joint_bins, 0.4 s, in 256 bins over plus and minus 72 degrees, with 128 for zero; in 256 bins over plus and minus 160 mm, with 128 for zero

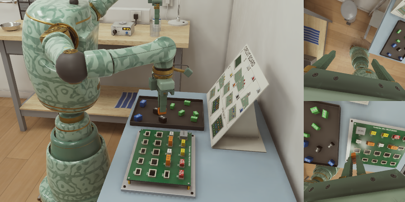R joints 111 69 -101 106 -120 109 -16, 462 -372 144, 0 0 -100, 30 -96 0, 12. L joints 135 46 -98 107 162 -124 105, 427 211 317, 0 0 -100, 0 -100 0, 110. Torso joints 298. Base. Camera 461 -1265 654, -3 88 -48, 100 4 0

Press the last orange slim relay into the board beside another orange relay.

131 137 121 102 128 125 44 0 128 128 128 128 128 128 128 255 128 128 128 128
